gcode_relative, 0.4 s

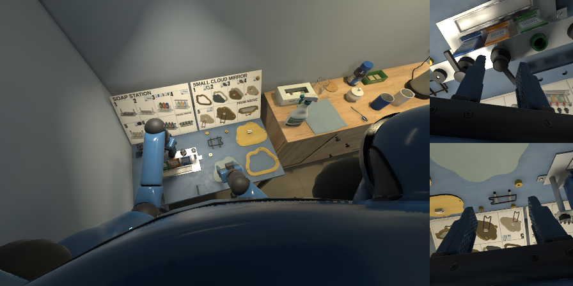R 351 -136 136, 63 3 -78, -5 100 0, 70. L 485 119 167, 0 0 -100, 50 86 0, 43. Base. Camera 91 -15 951, 44 -11 -89, -24 -97 0

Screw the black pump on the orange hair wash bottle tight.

T2 G91 G1 X-0.4 Y0.3 Z-10.5 A0.3 B0.4 C44.4 S42.5
